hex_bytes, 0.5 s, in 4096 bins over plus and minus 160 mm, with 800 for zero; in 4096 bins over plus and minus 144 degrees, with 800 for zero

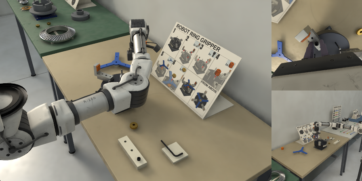R 11 669 1011, 0 100 1, 11 1 -99, 21. Base. Camera 796, 0 61 80, 100 -1 0

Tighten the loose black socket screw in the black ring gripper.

7FF7FC8017FF7FF47DCDC800800800
